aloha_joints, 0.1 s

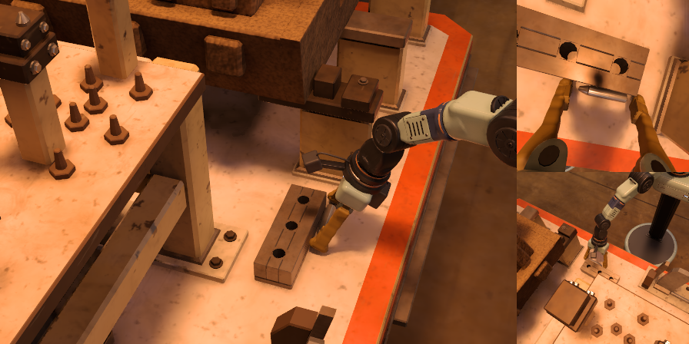R joints 23 94 34 19 31 -39, 509 -154 18, 40 0 -91, 2 -100 0, 93. Torso joints 690. Camera 289 702 934, 27 -68 -68, -94 -35 -3
[0.407, 1.648, 0.592, 0.324, 0.542, -0.675, 0.93, 0.690]

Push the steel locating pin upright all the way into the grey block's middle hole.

[0.405, 1.674, 0.544, 0.313, 0.563, -0.659, 0.62, 0.690]
